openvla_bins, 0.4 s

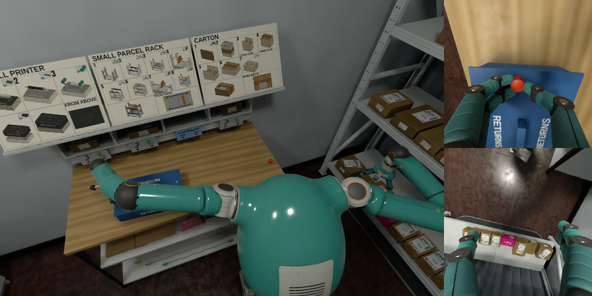R 750 182 1168, 3 67 74, -59 -58 55, 126, tips 0 -75 146, 12 74 147, -12 74 147. L -501 239 1148, 3 68 73, -23 -70 67, 12, tips 0 17 144, 12 -15 146, -12 -10 146. Base. Camera 1084, -3 -67 -74

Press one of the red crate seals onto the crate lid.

128 128 128 128 128 128 255 128 128 128 128 128 128 128 128 128 129 126 126 128 128 128 28 128 143 134 128 115 132 128 116 133 128 128 128
